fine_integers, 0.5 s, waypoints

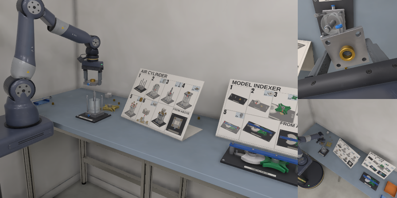R 426 -109 185, 0 1 -100, -23 97 1, 74. Base. Camera -584 -1074 523, 82 48 -30, 52 -85 5
42603,-10869,18511,-3682,31172,112,7445,0,0,0

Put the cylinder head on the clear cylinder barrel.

39196,-15308,18238,-16,31423,88,6551,6,13,2
